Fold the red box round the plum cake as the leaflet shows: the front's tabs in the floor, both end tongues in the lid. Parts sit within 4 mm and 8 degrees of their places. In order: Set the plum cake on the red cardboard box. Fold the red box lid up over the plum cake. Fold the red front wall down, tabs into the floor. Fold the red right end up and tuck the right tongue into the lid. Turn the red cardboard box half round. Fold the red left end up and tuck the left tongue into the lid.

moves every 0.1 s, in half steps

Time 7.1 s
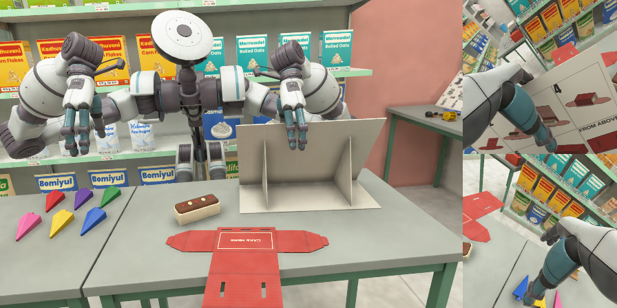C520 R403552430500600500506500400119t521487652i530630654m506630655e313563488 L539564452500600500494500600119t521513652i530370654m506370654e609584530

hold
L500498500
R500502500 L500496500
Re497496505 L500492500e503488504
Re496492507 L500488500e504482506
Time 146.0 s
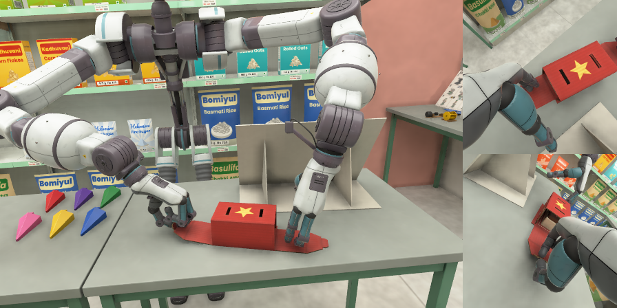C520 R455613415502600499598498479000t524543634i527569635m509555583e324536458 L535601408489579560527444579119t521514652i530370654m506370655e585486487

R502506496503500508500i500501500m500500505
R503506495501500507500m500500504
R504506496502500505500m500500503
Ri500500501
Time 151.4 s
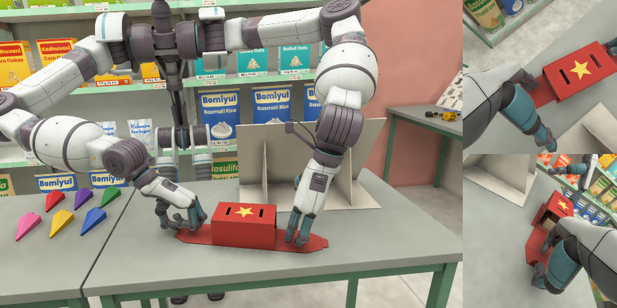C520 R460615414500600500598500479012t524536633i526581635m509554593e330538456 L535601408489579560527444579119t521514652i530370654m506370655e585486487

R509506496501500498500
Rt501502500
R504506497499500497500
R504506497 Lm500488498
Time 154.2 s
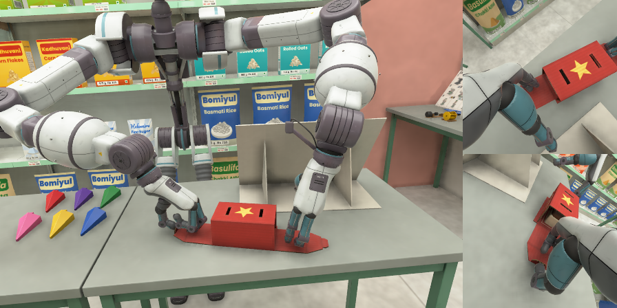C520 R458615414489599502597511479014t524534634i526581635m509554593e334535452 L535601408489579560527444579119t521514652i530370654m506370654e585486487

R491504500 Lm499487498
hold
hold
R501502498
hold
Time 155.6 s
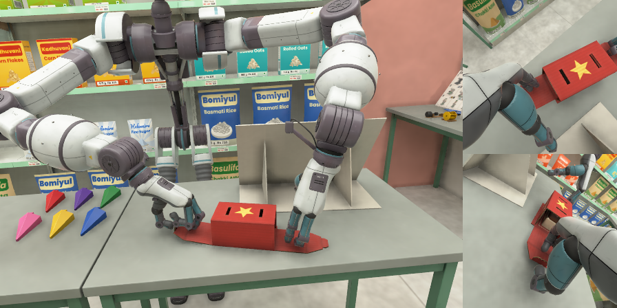C520 R458614414503600499598496479020t524530633i525587636m509554593e327538457 L535601408489579560527444579119t521514652i530370654m506370654e585486487

R504496497496500473500
R506496496496500473500
R504496496495500475500i500501500
R504498496495500475500 Lm499487498
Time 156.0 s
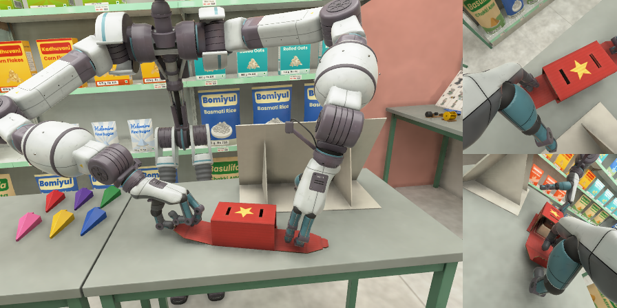C520 R460613414522597495595477480026t524526633i525591635m509554593e321542463 L535601408489579560527444579119t521514652i530370654m506370654e585486487

R506498496496500478500e484514519
R508500497497500483500
R510500498499500488500
hold
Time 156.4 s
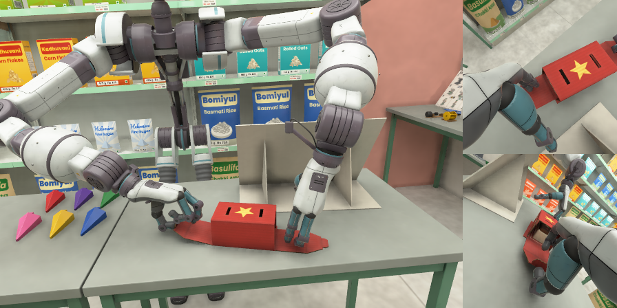C520 R461612413535594493592465480027t524525633i525591635m509554593e319545467 L535601408489579560527444579119t521514652i530370654m506370654e585486487

hold
hold
R503500499
R504500497
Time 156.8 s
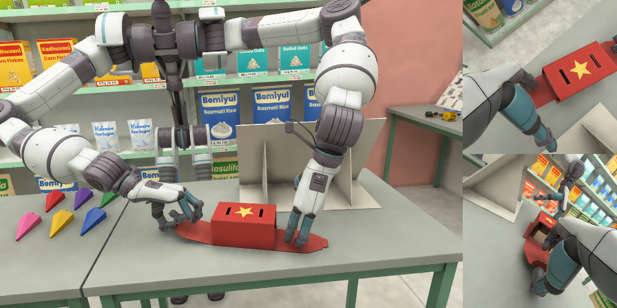C520 R462611413535593493591464480027t524525633i525591635m509554593e319545467 L535601408489579560527444579119t521514652i530370654m506370654e585486487

R504498497t501500500
R506496496
R508490497 Lm500487498
R508486497
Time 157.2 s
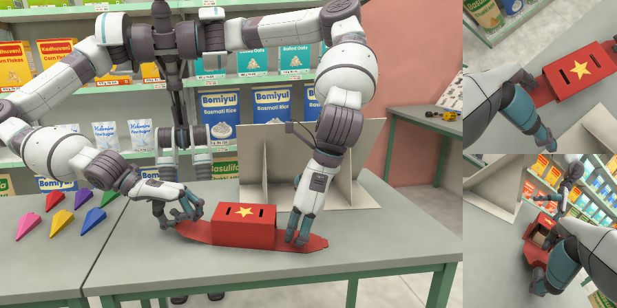C520 R462610413535593493591464481027t524525633i525591635m509554593e319545466 L535601408489579560527444579119t521514652i530370654m506370654e585486487

R509482496
R510480494
R512474495
R516470495
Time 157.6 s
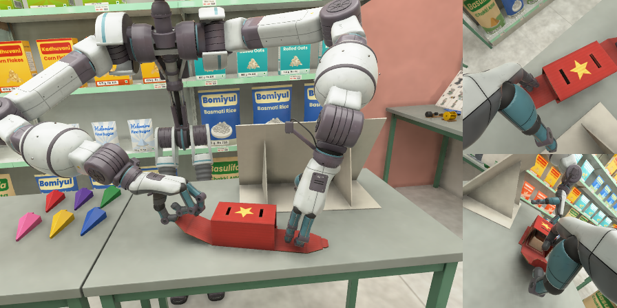C520 R464605413535593493591464480027t525525633i525591635m509554593e320543465 L535601408489579560527444579119t521514652i530370654m506370654e585486487

R521470495
R525470495t499500499
R527472496501500503500
R530474495e521484477
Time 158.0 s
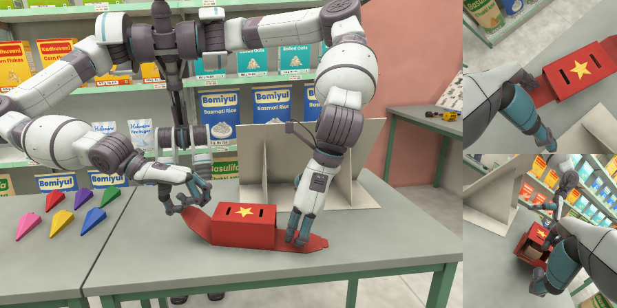C520 R469598412534594493592465480027t524525633i525591635m509554593e323541462 L535601408489579560527444579119t521514652i530370654m506370654e585486487

R531476491500500504500
R530480489
R533482488500500504500
R535486489502500505500
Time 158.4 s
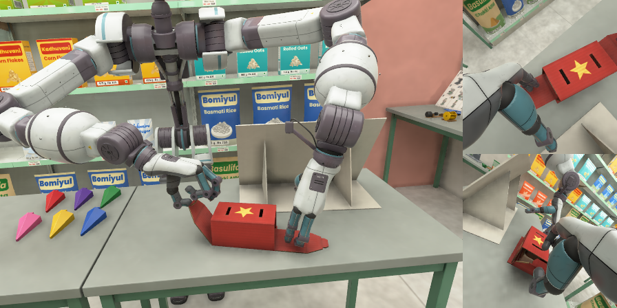C520 R475593410532595493593467481027t524525633i525591635m509554593e328538457 L535601408489579560527444579119t521514652i530370654m506370654e585486487

R536490491502500505500t500501501
R536492491 Lm500487498
R534494490500500504500
R532494489502500505500
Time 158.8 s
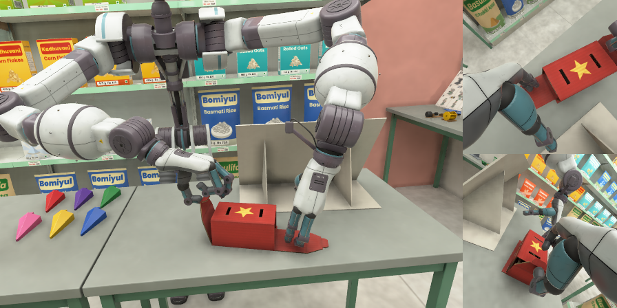C520 R483590409529596494594471480027t524525633i525591635m509554593e336538452 L535601408489579560527444579119t521514652i530370654m506370654e585486487

R529498492
R526500493501500503500
R522500493
R519500494499500502500 Lm499486497
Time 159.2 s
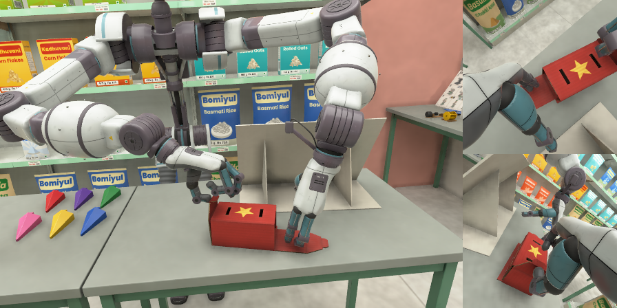C520 R488590408526596495594473480027t524525634i525591635m509554593e342537450 L535601408489579560527444579119t521514652i530370654m506370654e585486487

R514502494500502504500
R512504495
R513504496500500504500
R513508496502500505500t500500499 Lm499487498
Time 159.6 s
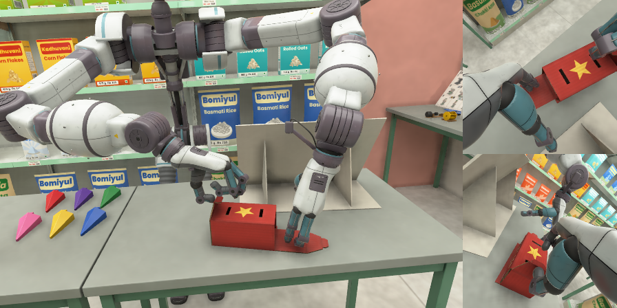C520 R490590407524597495595476480027t524525634i525591635m509554593e345537448 L535601408489579560527444579119t521514652i530370654m505369654e585486487

R513510496502500505500e519490489
R513512496502500505500t500501499 Lm500487498
R515510496501500507500
R514512498501500507500 Lm500487499
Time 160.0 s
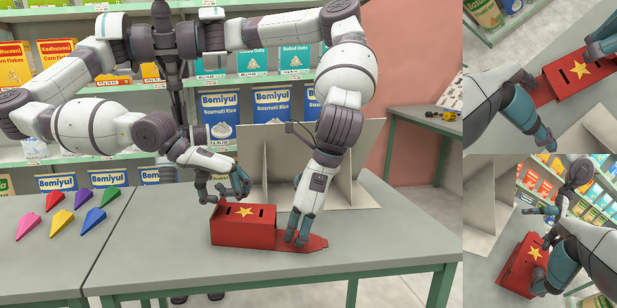C520 R492591407519598496596480479027t524525633i525591635m509554593e349535446 L535601408489579560527444578119t521514652i530370654m505369654e585486487

R513512497501500507500
R511510496502500505500
R510510498502498505500 Lm500487498
R507510499502498505500t500501500
